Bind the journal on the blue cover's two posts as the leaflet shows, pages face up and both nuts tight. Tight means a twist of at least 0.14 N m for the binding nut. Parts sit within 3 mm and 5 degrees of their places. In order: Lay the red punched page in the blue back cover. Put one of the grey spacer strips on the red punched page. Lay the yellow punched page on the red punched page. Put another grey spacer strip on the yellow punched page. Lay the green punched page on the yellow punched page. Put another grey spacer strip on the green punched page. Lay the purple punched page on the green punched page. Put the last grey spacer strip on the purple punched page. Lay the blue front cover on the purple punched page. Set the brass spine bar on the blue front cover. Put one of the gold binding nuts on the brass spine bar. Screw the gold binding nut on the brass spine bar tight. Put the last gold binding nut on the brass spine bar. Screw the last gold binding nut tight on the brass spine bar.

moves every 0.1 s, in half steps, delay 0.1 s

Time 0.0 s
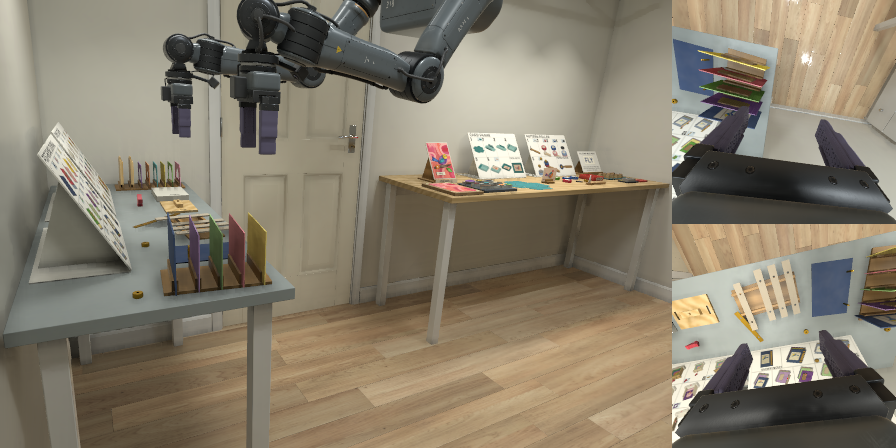C515 R396527554500600500548500412094e476478596 L465522451500600500548500412094e541484496

hold
R500502502
R499506510500504502500
R497514527502508504500
R495522543503512506500
R493530557503518510500
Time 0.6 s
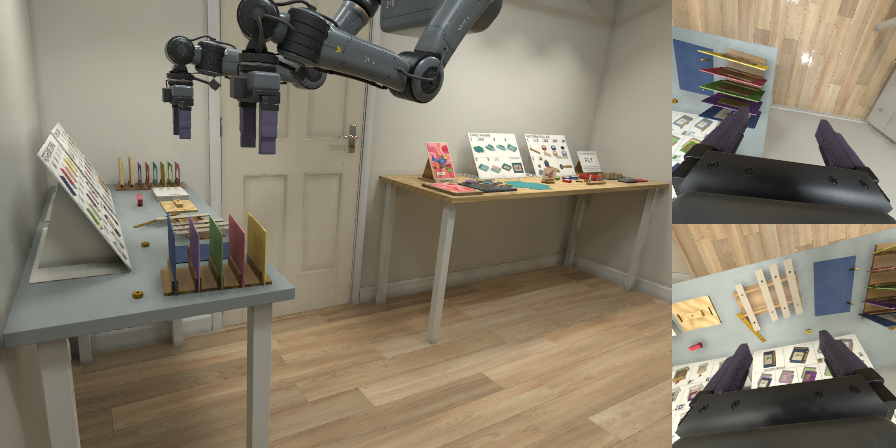C515 R396529558498600501544502410094e477480599 L465522451500600500548500412094e541484496

R497536573504522514500
R499538589506526515500
R502538598506528517500e534530576
R507536606504528520500e539528588
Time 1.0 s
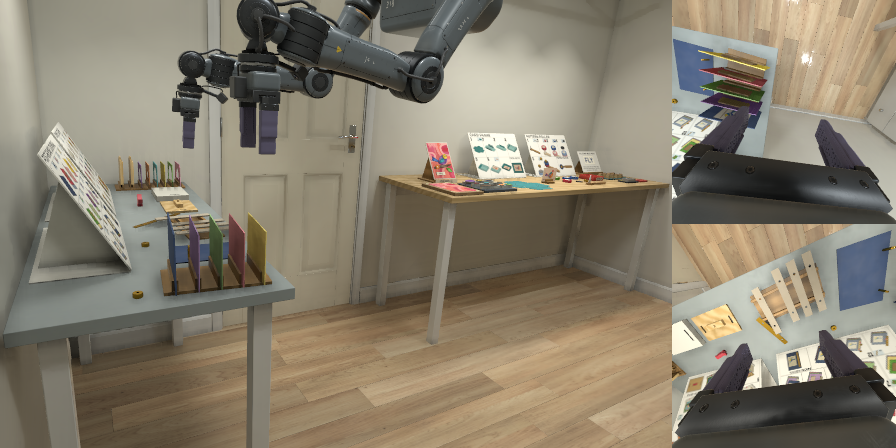C515 R395537575488599506527509404094e484487613 L465522451500600500548500412094e541484496

R514532613503528522500e548524593
R522526610501526522500e553516598
R530518607499524522500e555508602
R537508602499520520500e557500604
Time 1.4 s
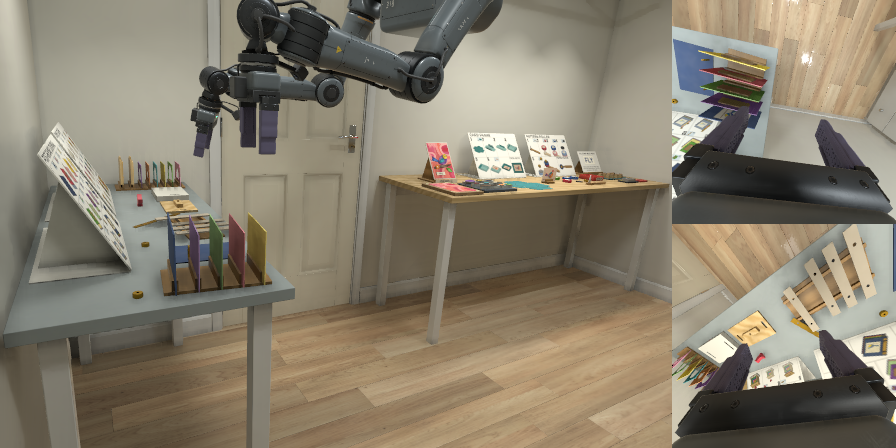C515 R399543599473596512505514401094e496490634 L465522451500600500548500412094e541483496

R546502591496516519500e557490604
R556498580494514517500e555480604
R565494566491512511500e551472598
R571492553491508507500e546464591
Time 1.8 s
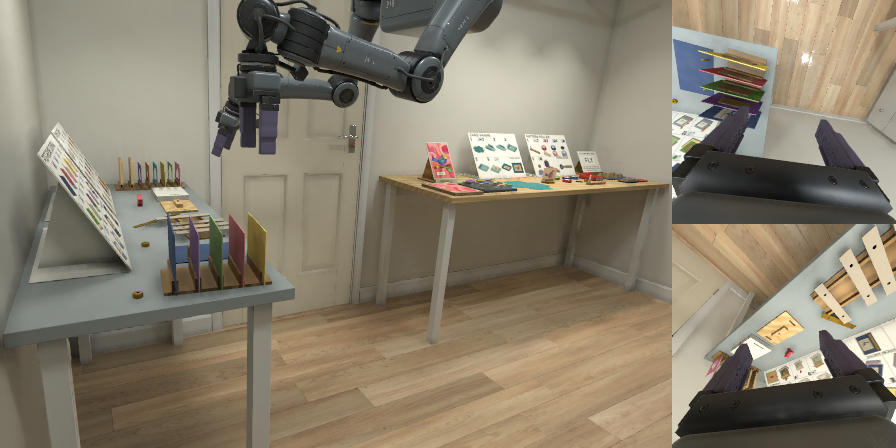C515 R411543618462591513491510401094e508486657 L465522451500600500548500412094e541484496

R576490543492504501500e541458584
R583492534492502497500e536454574
R584492526491502495500e531452567
R583492522493502491500e523456556
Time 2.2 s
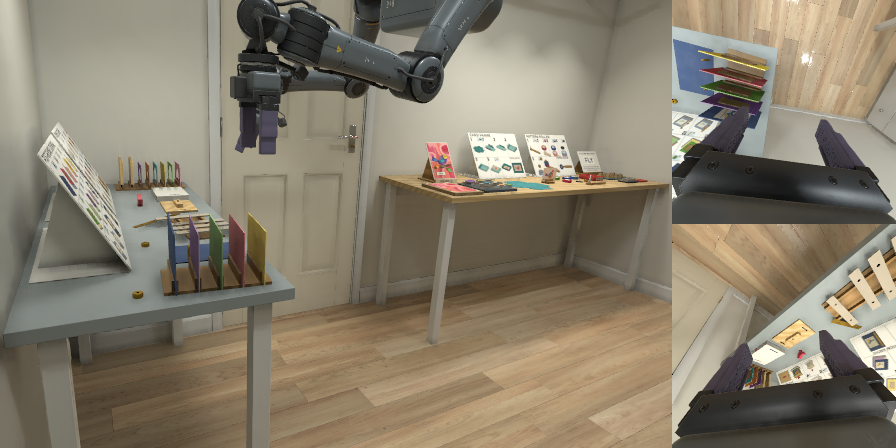C515 R429541626461592508488504401094e517476675 L465522451500600500548500412094e541484496

R577492517495502489500e516460546
R568494514495500489500e511462537
R560496511497500488500e508468531
R549496508499502490500e501476522
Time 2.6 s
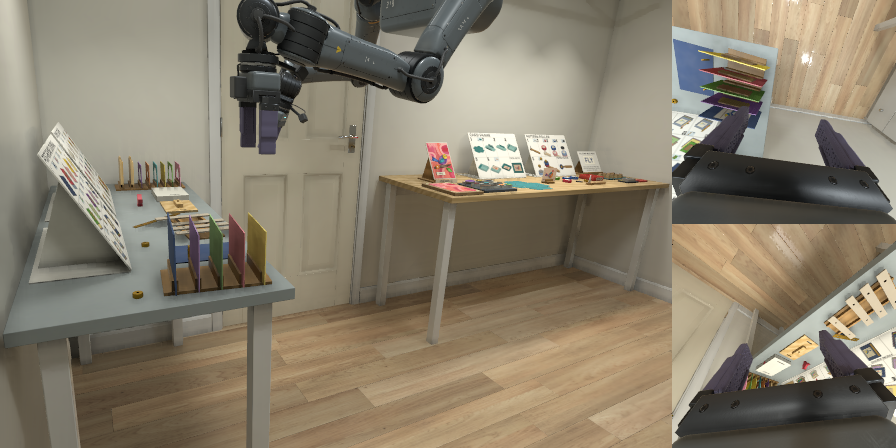C515 R445539630468595504488500401094e520467684 L465522451500600500548500412094e541483496

R535496506499502494500e500482516
R519498504499500496500
hold
hold
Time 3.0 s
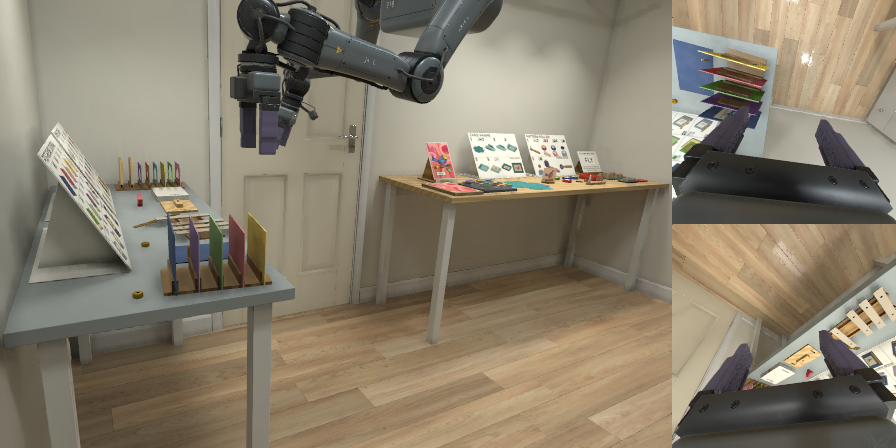C515 R452538631472596504487500401094e520464686 L465522451500600500548500412094e541484496

hold
hold
B500500503
B500498511
B501496522
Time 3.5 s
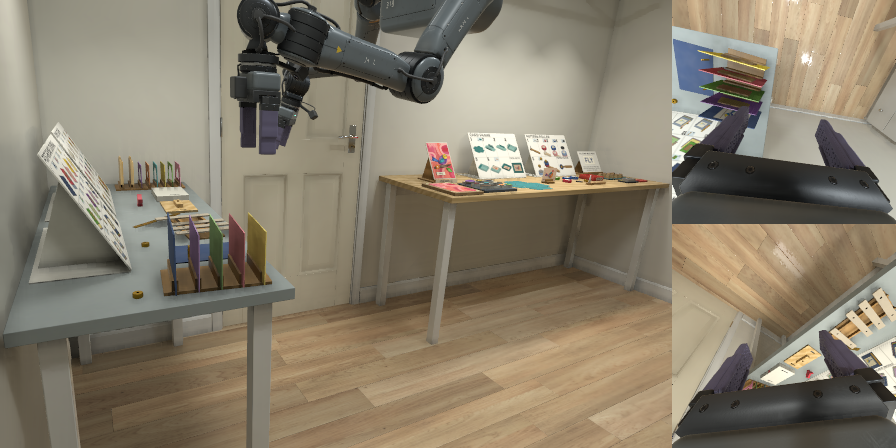C515 R451538630472596504488500401094e518464686 L466522451500600500549500413094e542484496

R500500502 B501494534
B501492545
B502490554
B502489561
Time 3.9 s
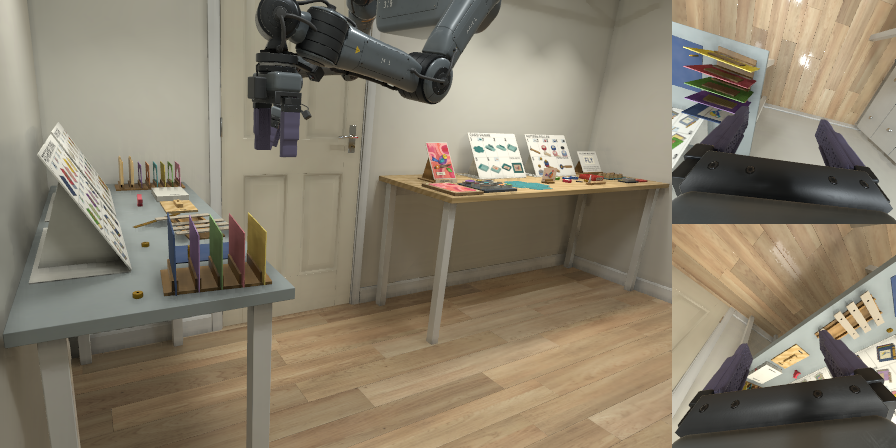C515 R444539620472596500500500400094e501464682 L479522443500600500559500419094e550484496

B502488568
B503487573
B503486575
B503486576
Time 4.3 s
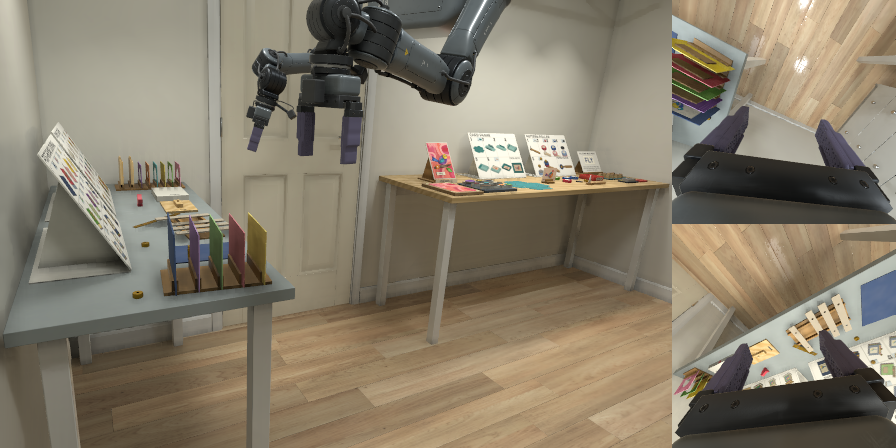C515 R432538598472596495521500402094e475464671 L504522432500600500575500433094e562484500

B502487576
B502487573
B503488568
B503489562
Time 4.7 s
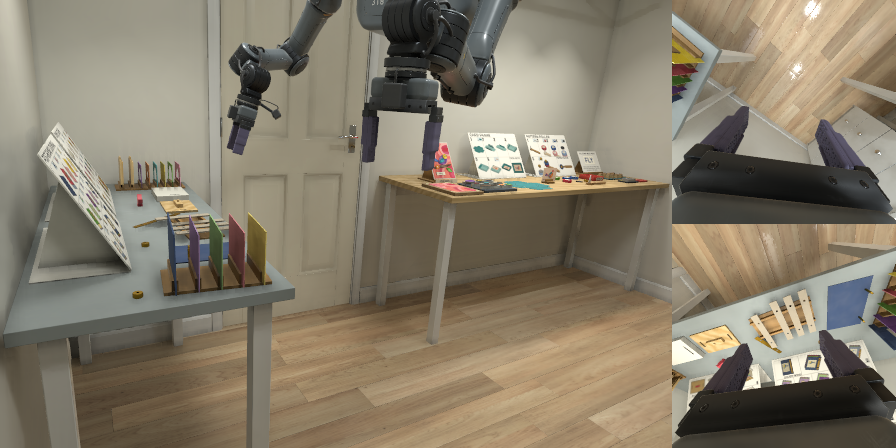C515 R425539572474596488542500409094e451464653 L533522428500600500588500452094e574484507

B502491554
B501492545
B501494535
B500496524
